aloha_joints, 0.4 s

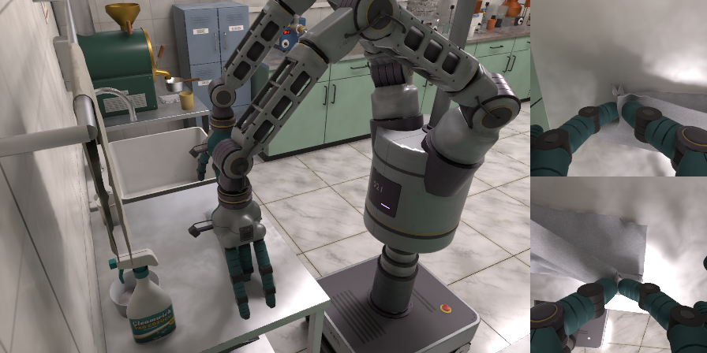R joints -30 49 -42 102 14 38 68, 686 -212 973, 0 -3 -100, 18 -98 3, 0, tips 0 -16 233, 37 124 232, 0 11 235, -37 124 232. L joints -24 60 -33 83 9 44 87, 778 138 930, 0 3 -100, -3 -100 -3, 0, tips 0 19 232, 37 -136 228, 0 -10 235, -37 -125 232. Torso joints 176. Camera 1034 856 1695, -36 -78 -52, -91 42 0
[-0.425, 1.046, -0.573, 1.451, 0.159, 0.766, 1.525, 0.00, 0.000, 0.019, 0.232, 0.037, -0.136, 0.228, 0.000, -0.010, 0.235, -0.037, -0.125, 0.232, -0.521, 0.863, -0.734, 1.775, 0.250, 0.656, 1.185, 0.00, 0.000, -0.016, 0.233, 0.037, 0.124, 0.232, 0.000, 0.011, 0.235, -0.037, 0.124, 0.232, 0.176]

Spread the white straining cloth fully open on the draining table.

[-0.434, 1.049, -0.577, 1.451, 0.159, 0.764, 1.535, 0.00, 0.000, 0.007, 0.228, 0.037, -0.142, 0.224, 0.000, 0.007, 0.228, -0.037, -0.125, 0.232, -0.579, 0.933, -0.790, 1.738, 0.229, 0.653, 1.262, 0.00, 0.000, -0.005, 0.228, 0.037, 0.124, 0.232, 0.000, -0.006, 0.228, -0.037, 0.124, 0.232, 0.176]
